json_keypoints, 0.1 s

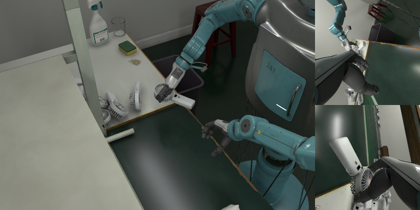R 396 -337 139, 29 -40 -87, 81 58 0, 79, tips 15 -2 124, 22 93 128, 4 91 125. L 403 16 174, 48 -13 -87, 26 97 0, 65, tips 15 -7 124, 21 -87 125, 4 -87 126. Camera 871 598 1073, -31 -65 -69, -89 45 -3
{"right": {"points": [361.7, -288.9, 243.9, 355.8, -365.7, 139.4, 436.2, -307.8, 139.3], "thumb": [15.0, -2.2, 124.5], "index": [21.7, 93.0, 127.7], "middle": [3.7, 90.7, 125.2]}, "left": {"points": [346.2, 31.5, 278.6, 414.4, 57.1, 174.3, 392.4, -25.1, 174.4], "thumb": [15.0, -6.9, 124.5], "index": [21.1, -86.7, 125.4], "middle": [4.2, -87.1, 125.8]}}

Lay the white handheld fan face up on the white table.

{"right": {"points": [355.5, -335.5, 243.5, 346.4, -408.3, 139.5, 420.6, -368.4, 139.3], "thumb": [17.0, 43.1, 119.6], "index": [18.7, 77.0, 128.7], "middle": [4.4, 76.4, 123.1]}, "left": {"points": [346.1, 31.4, 278.5, 414.3, 57.3, 174.1, 392.3, -25.3, 174.2], "thumb": [15.1, -6.3, 124.5], "index": [21.1, -86.9, 125.4], "middle": [4.2, -87.3, 125.8]}}
